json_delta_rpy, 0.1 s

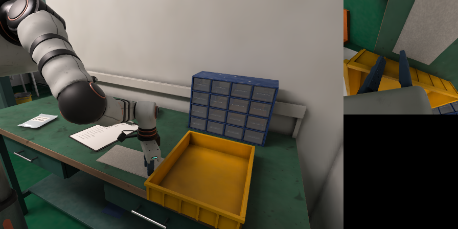R 244 -369 871, -1 -1 -100, 71 71 -2, 42. Camera -260 -701 1329, 83 40 -39, 45 -89 4

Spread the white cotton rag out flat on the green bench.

{"arm": {"position": {"x": 2.4, "y": -1.5, "z": -11.3}, "rotation": {"roll": 0.3, "pitch": -0.7, "yaw": -2.5}, "grip": 0.47}}
